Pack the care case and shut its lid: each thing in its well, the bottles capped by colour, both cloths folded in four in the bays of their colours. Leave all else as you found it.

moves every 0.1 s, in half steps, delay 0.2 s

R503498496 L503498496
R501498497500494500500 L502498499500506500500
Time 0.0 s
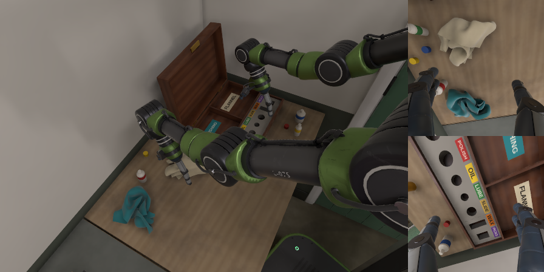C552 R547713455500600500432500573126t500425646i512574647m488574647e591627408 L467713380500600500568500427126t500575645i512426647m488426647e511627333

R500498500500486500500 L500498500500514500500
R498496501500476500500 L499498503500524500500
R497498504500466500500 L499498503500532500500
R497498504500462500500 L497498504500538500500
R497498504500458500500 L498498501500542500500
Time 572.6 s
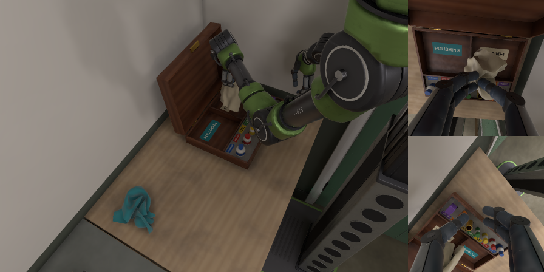C552 R588694458500600500535500406024t500478646i512520646m488520646e667639396 L522695469500600499550501587000t500512645i512497646m488497647e544649373

L535496565
L537498564
L537498564
L537498564
L533498562
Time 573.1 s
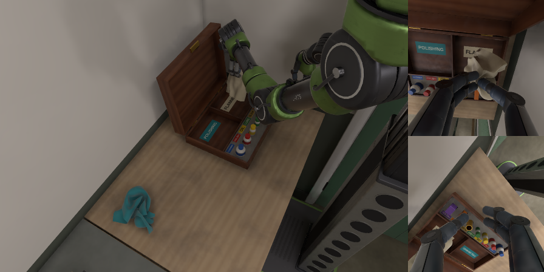C552 R588694458500600500535500406024t500478646i512520646m488520646e667639396 L530695484500600499550500587000t500512645i512497646m488497647e545642385

L529498555
L523498542
L517496530
L510496515
hold
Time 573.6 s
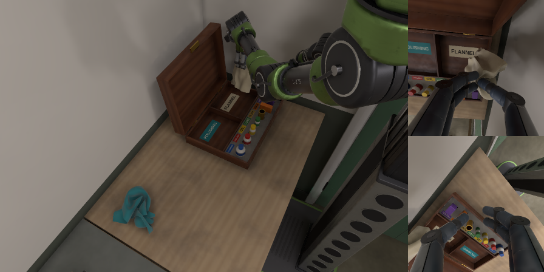C552 R588694458500600500535500406024t500478646i512520646m488520646e667639396 L536695496500600499550500587000t500512645i512497646m488497647e546632397

hold
hold
hold
hold
hold
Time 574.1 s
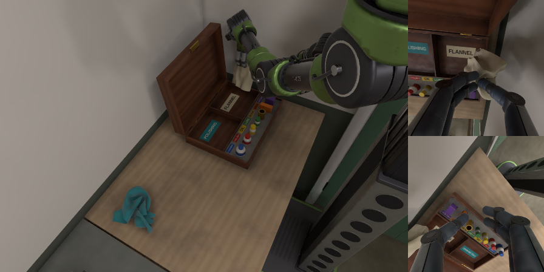C552 R588694458500600500535500406024t500478646i512520646m488520646e667638396 L537695498500600500550500587000t500512645i512497646m488497647e546630399

L500498496
hold
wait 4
L499500494
L497502490
L497504490
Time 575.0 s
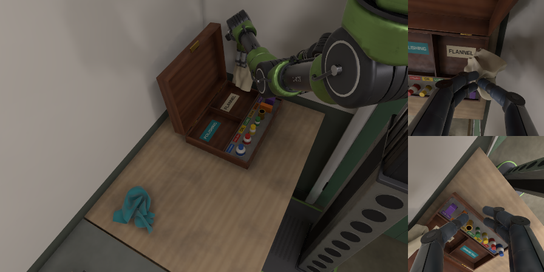C552 R588694458500600500535500406024t500478646i512520646m488520646e667638396 L537695498500600500550500587000t500512645i512497646m488497647e546630399

hold
hold
L501498497
hold
hold
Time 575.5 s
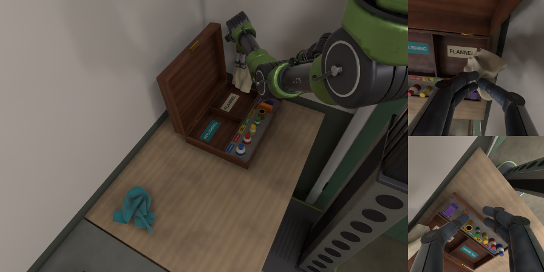C552 R588694458500600500535500406024t500478646i512520646m488520646e667638396 L536696497500600500550500587000t500512645i512497646m488497647e546631398

R501506497e499508498 L501506497e500508500
R501522497e499524498 L501520497e500524500
R501540497e499542498 L501538497e500542500
R501550497e500552500 L501550497e500552500
R501550497e500554500 L501550497e500554500
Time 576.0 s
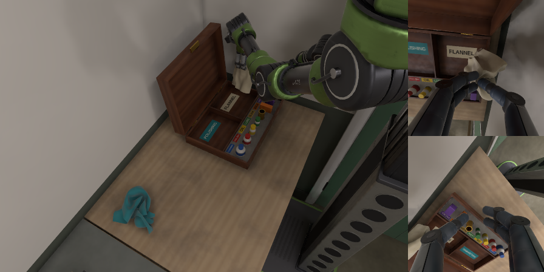C552 R588696458500600500535500406024t500478646i512520646m488520646e667640396 L536698497500600500550500587000t500512645i512497646m488497647e546632398

R501540497e500544500 L501540497e500544500
hold
R500508496
hold
hold
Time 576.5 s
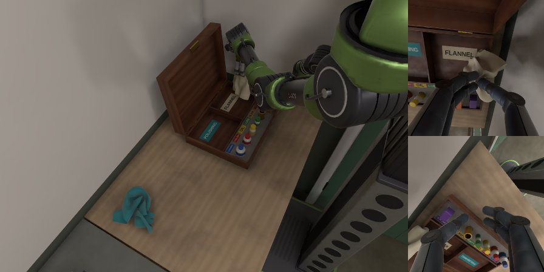C552 R588705458500600500535500406024t500478646i512520646m488520646e667650396 L536707497500600500550500587000t500512645i512497646m488497647e546642398

hold
hold
hold
hold
L501504497502500499500
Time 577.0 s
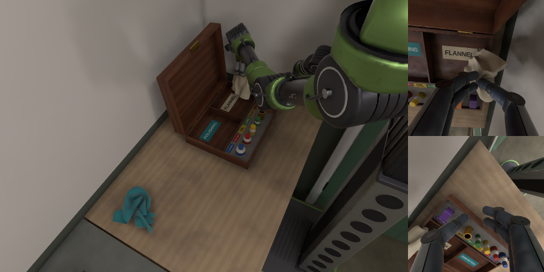C552 R588705458500600500535500406024t500478646i512520646m488520646e667650396 L536707497500600500550500587000t500512645i512497646m488497647e546642398

L502510499505498497500
L503518501507498496500
L504522503511500495500
L504522503513500494500
L502520499514500493500
L498512492514500493500
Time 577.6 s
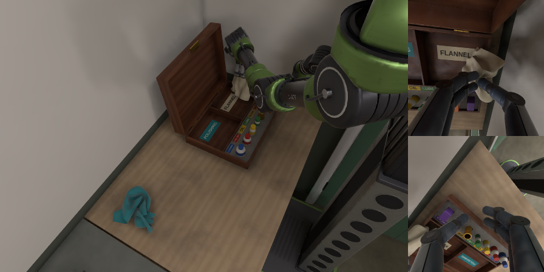C552 R588705458500600500535500406024t500478646i512520646m488520646e667650396 L537710498503600504549495587000t500512645i512497646m488497647e546643397

L492506484513500494500
L489504474511500495500
L487502473511500495500
L486504471511500495500
L486504471511500495500
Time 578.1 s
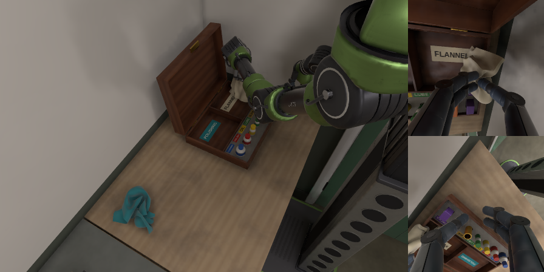C552 R588705458500600500535500406024t500478646i512520646m488520646e667650396 L536713496508599514549484586000t500512645i512497646m488497647e545648391

L486504471513500494500
L486506471513500491500
L486508471513500491500
L486508471513500491500
L487510473516500492500
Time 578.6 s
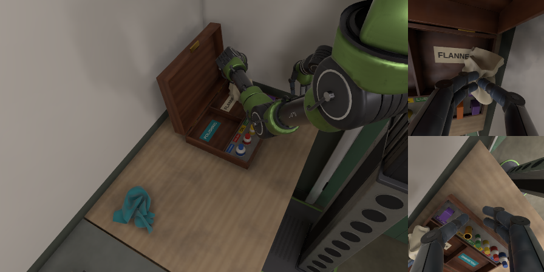C552 R588705458500600500535500406024t500478646i512520646m488520646e667650396 L533714490513597522548474584000t500512645i512497646m488497647e544655383

L488512472518500491500
L489514474520500490500
L489514474520500490500
L487514475519500488500
L487514475519500488500
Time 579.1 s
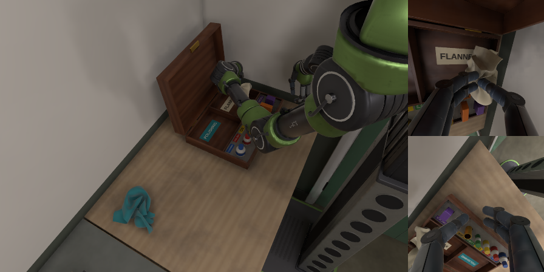C552 R588705458500600500535500406024t500478646i512520646m488520646e667650396 L530716485519592534546461580000t500512645i512497646m488497647e544660374

L487516473519500488500
L487516475520500490500
L489518479520500490500
L492518479520500490500
L493518481519500488500
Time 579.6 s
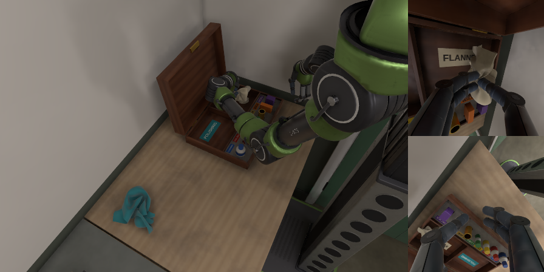C552 R588705458500600500535500406024t500478646i512520646m488520646e667650396 L527720481526584547542446573000t500512645i512497646m488498647e543663367

L493518481519500488500
L493520481519500488500
L491520482520500490500
L494518483520500490500
L493514486518500491500
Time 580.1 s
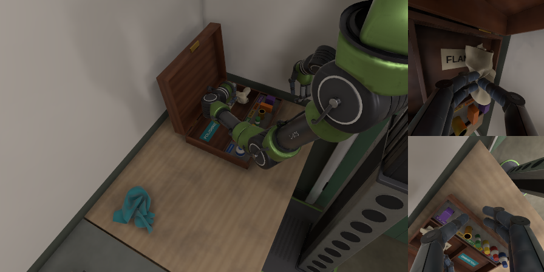C552 R588705458500600500535500406024t500478646i512520646m488520646e667650396 L525724477533574558537433565000t500512645i512497646m488498646e542663364

L495510489513500494500
L496508491509500496500
L497504495505500497500
hold
hold
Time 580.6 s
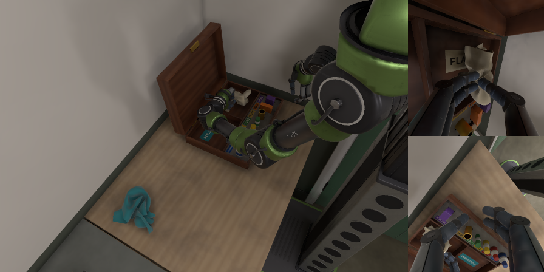C552 R588705458500600500535500406024t500478646i512520646m488520646e667650396 L524727475537566566533425557000t500512645i512497646m488498646e539663365

hold
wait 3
Rt500496499i500504500m500504500
Rt500488499i500512500m500512500 L501500497496500502500
Rt500480499i500520500m500520500 L501502497493500504500
Rt500476500i500525500m500525500 L500504496489500505500
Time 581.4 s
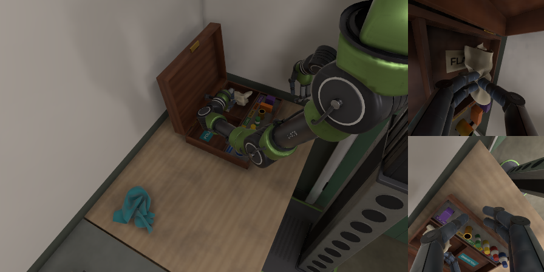C552 R588705458500600500535500406026t500478646i512521646m488521646e667650396 L524727475537565566532424557000t500512645i512497646m488498646e539663365

Rt500474500i500527500m500527500 L500504496488500508500
Rt500473500i500528500m500527500 L499504494485500510500
Rt500476500i500523500m500523500 L499504494485500510500
Rt500486501i500515500m500515500 L499504494484500508500
Rt500491499i500510499m500511499 L499504494484500508500
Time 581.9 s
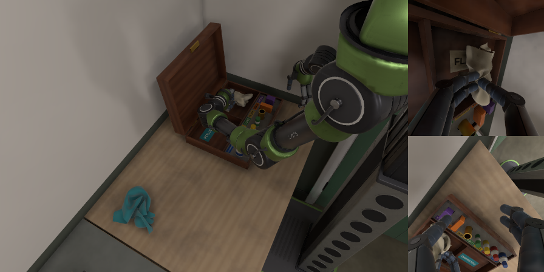C552 R588705458500600500535500406096t500443646i512556647m488556647e667650396 L523728474534572561536430562000t500512645i512497646m488498646e540663364

L500504496484500508500
L500506496485500510500
L500506496485500510500
Rt500499500 L500504496485500510500
L500504496484500508500
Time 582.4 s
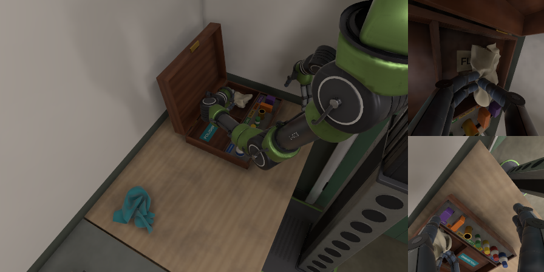C552 R588705458500600500535500406126t500426645i512574647m488574646e667650396 L523730473529581551540441570000t500512645i512497646m488498646e541664364

L498504496484500508500
L498504496485500510500
L498504496485500510500
L500504496485500510500
L500504496485500510500
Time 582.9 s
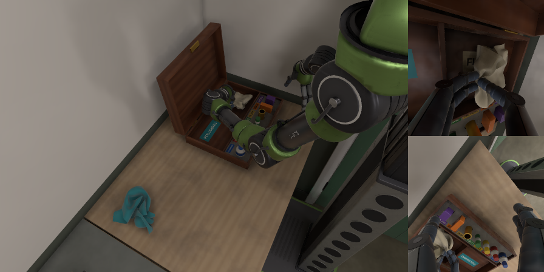C552 R588705458500600500535500406126t500425645i512574646m488574646e667650396 L522731473524588541544452576000t500512645i512497646m488498646e542663365

L500504496483500511500
L501504497482500509500
L501504497484500508500
L501504497484500508500
L501504497487500509500
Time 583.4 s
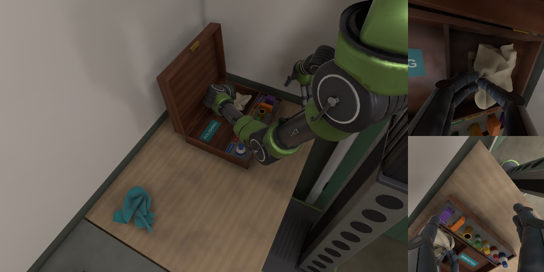C552 R588705458500600500535500406126t500425645i512574646m488574646e667650396 L522733472517594530547465581000t500512645i512497646m488498646e542662367

L501502497488500508500
L501502497490498507500
hold
L500500500495500503500
hold
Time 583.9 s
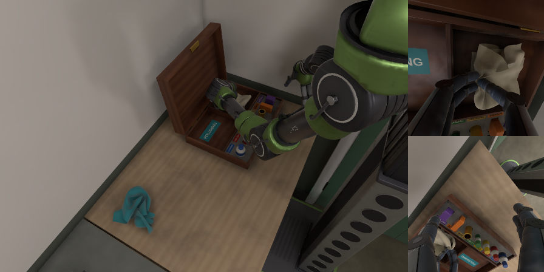C552 R588705458500600500535500406126t500425645i512574646m488574646e667650396 L522734472512597521548476584000t500512645i512497646m488498647e543661370

hold
hold
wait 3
R501498497
hold
hold
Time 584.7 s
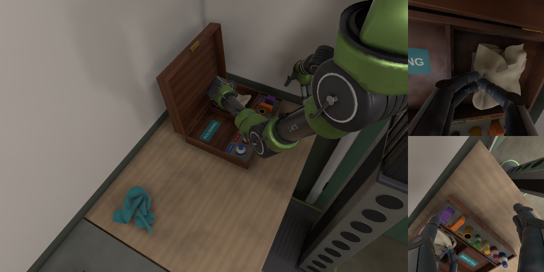C552 R588705458500600500535500406126t500425645i512574646m488574646e667650396 L522734472510598518548479585000t500512645i512497646m488498647e543661371

L503494501t500495498i500502499m500504498
L504492503t500501499i500494500m500495499
L504490503t500507500i500486501m500486500
L503492501t500510501i500484501m500484500
L500492496m500487501
L497490490496500502500t500504501
L494484483493500504500
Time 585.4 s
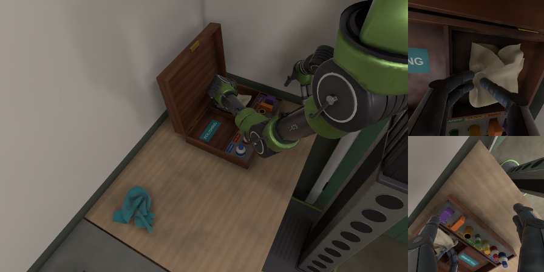C552 R588705458500600500535500406126t500425645i512574646m488574646e667650396 L522733472510598518548479585009t500515644i512489646m488490646e543661371

L493478481488500508500
L492470479485500510500
L492462484483500511500
L495452489480500510500
L496444493480500510500
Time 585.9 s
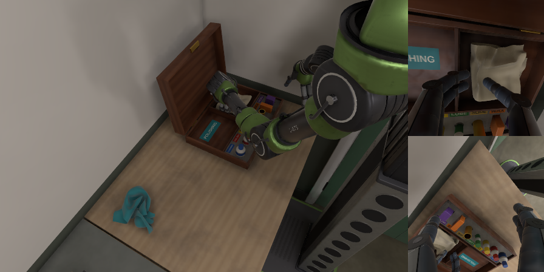C552 R588705458500600500535500406126t500425645i512574646m488574646e667650396 L521729469507599512549486586024t500521646i512480647m488480647e543661370

L500444496482500509500
L501452497487500509500
L504468498
hold
hold
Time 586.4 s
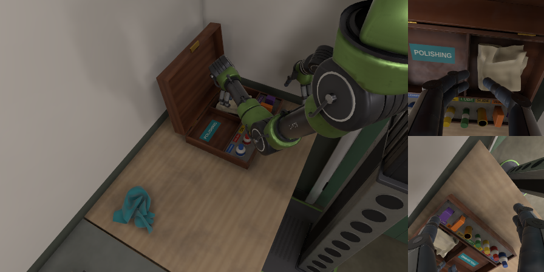C552 R588705458500600500535500406126t500425645i512574646m488574646e667650396 L520719468499600499550501587024t500521646i512480647m488480647e544660373

hold
L499498498
Lt500495500i500504500m500504500
L496502504t500497499i500502499m500502499
L493508513t500494498i500505499m500505499
L488514521502500499500t500499500i500501500m500501500
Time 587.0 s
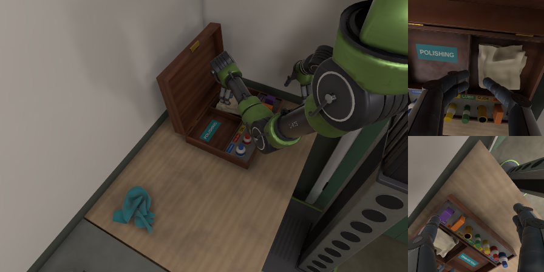C552 R588705458500600500535500406126t500425645i512574646m488574646e667650396 L520717468498600498550503587022t500520646i512481647m488481647e544660374

L486520525504500498500t500497500i500502500m500502500
L483522529t500500501i500501501
L483524529504500498500t500499500i500502500m500502500
L485524528t500501500i500499500m500499500
L487526524504500498500i500501500m500500501
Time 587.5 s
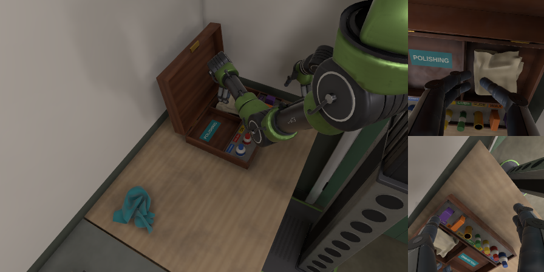C552 R588705458500600500535500406126t500425645i512574646m488574646e667650396 L517720473499600499550502587014t500515645i512484646m488485646e542657378

L491528518
L494526514
L496522509
L498516505
L498510501i500499500
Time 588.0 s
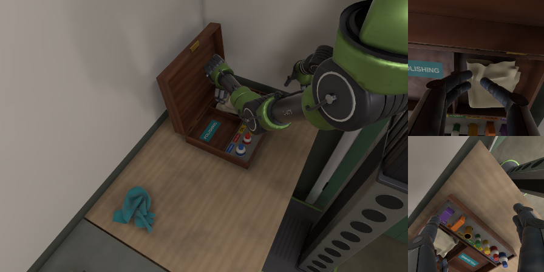C552 R588705458500600500535500406126t500425645i512574646m488574646e667650396 L515726478500600500550500587014t500516645i512485647m488485647e538651385

hold
hold
L501498497
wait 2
L501504497
L501508497
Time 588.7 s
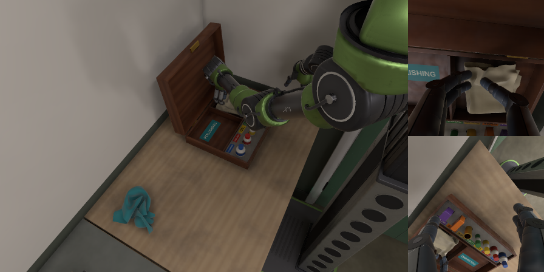C552 R588705458500600500535500406126t500425645i512574646m488574646e667650396 L514729479500600501550499587014t500516645i512485647m488485647e537650387

L501512497
L501512497
L501512497
L502512499
L502510499
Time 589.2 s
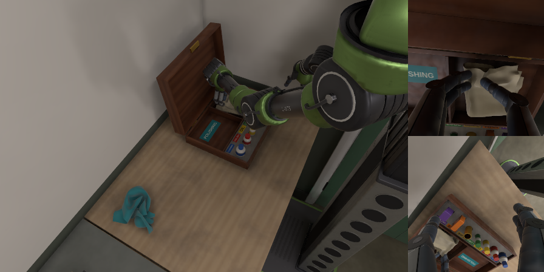C552 R588705458500600500535500406126t500425645i512574646m488574646e667650396 L514731479500600500550500587014t500516645i512485647m488485647e537649388

L501512497
L501512497
L501512497
L501512497
L501512497
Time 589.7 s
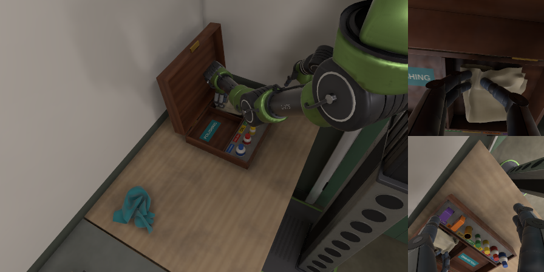C552 R588705458500600500535500406126t500425645i512574646m488574646e667650396 L514734479500600500550500587014t500516645i512485647m488485647e537648389

L501512497
L501512497
L501514497
L501514497m500500499
hold
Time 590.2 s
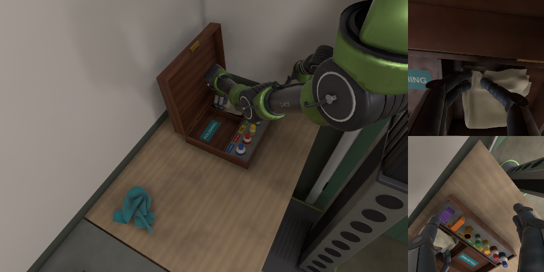C552 R588705458500600500535500406126t500425645i512574646m488574646e667650396 L514737479500600500550500587014t500516645i512485646m488485647e536646391

L501498497t500500501
Lt500499500i500501500m500501500
Lt500496498i500503499m500504499
Lt500493497i500505498m500506498
L500500496
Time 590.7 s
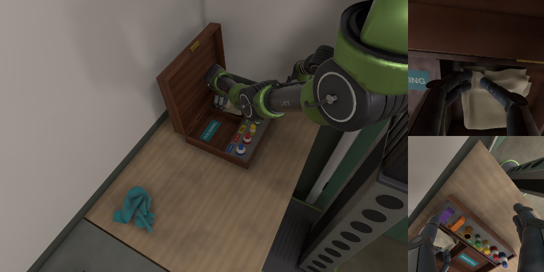C552 R588705458500600500535500406126t500425645i512574646m488574646e667650396 L514737480500600501550499587013t500516645i512486646m488485646e536645392

Lm500504499
Lt500499500i500501500
Lt500501501
L501496497
L501492497t500503501i500498501m500498501
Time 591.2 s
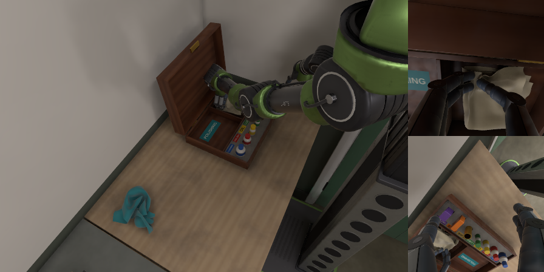C552 R588705458500600500535500406126t500425645i512574646m488574646e667650396 L514738479500600501550499587002t500510643i512490645m488490645e536645392

L501486497t500506502i500495502m500495502
L501478497t500507502i500493502m500493502
L501472497
L504466496t500503501
L509460491
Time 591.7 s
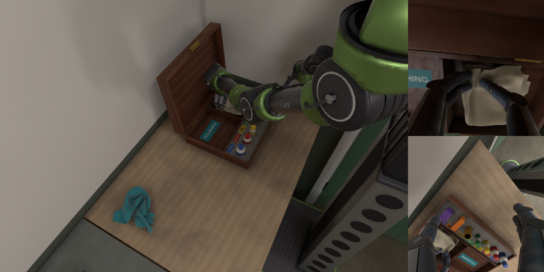C552 R588705458500600500535500406126t500425645i512574646m488574646e667650396 L514736479500600501550499587012t500515645i512486646m488486646e536647390

L515454486
L522452478
L530454471
L534462470
L526476476
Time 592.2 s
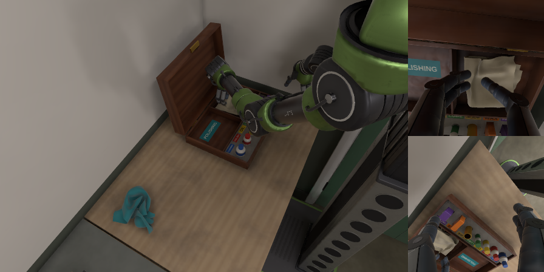C552 R588705458500600500535500406126t500425645i512574646m488574646e667650396 L517726477500600501550499587017t500518646i512483647m488483647e539653384

hold
hold
hold
hold
hold
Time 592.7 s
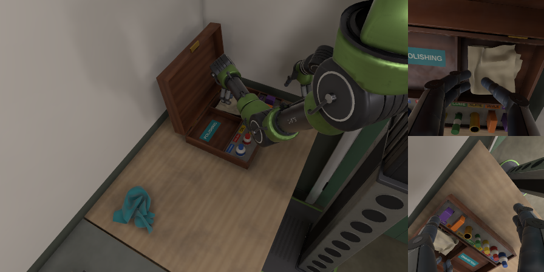C552 R588705458500600500535500406126t500425645i512574646m488574646e667650396 L521723473500600501550499587018t500518646i512483647m488483647e543657378

L509500496t500499500i500501500m500501500
L519502493t500496498i500503499m500503499
L530506489t500498500i500502500m500502500
L536510487t500497499i500502499m500502499
L539512485t500495499i500504499m500504499
